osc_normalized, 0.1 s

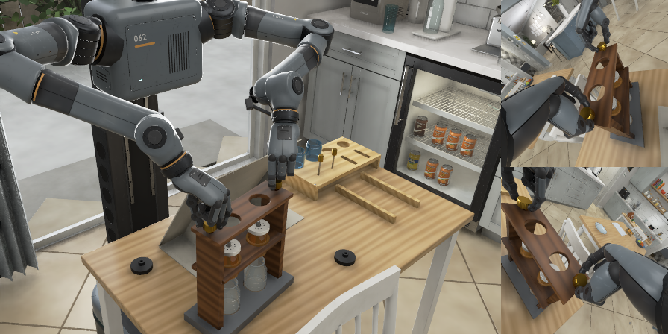R 593 -201 309, -1 -1 -100, 85 53 -1, 13, tips 16 26 123, 25 65 125, 6 45 64, -14 43 56. L 554 26 306, 4 -1 -100, -72 69 -3, 13, tips 17 -26 123, 25 -66 124, 6 -45 64, -13 -42 57. Base. Camera 1259 -703 937, -64 58 -51, 66 75 3

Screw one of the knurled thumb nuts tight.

[0.000, 0.000, 0.000, 0.000, 0.000, 0.000, 1.00, 0.000, 0.000, 0.000, 0.000, 0.000, 0.000, 0.000, 0.000, 0.000, 0.000, 0.000, 0.000, 0.000, 0.000, 0.000, 0.000, 0.000, -0.020, 1.00, 0.000, 0.000, 0.000, 0.000, 0.000, 0.000, 0.000, 0.000, 0.000, 0.000, 0.000, 0.000, 0.000, 0.000, 0.000]
